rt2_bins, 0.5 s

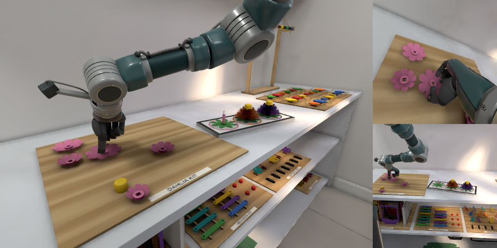R 554 -92 21, 8 11 -99, 79 -61 0, 17, tips 17 24 107, 17 70 107, 6 44 75, -10 40 66, -21 39 59. Base. Camera 100 158 261, 54 -77 -35, -82 -57 -2

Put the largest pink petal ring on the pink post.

0 128 128 120 128 128 128 210 128 128 128 128 128 128 128 128 128 128 128 128 128 128 128 128 128 128
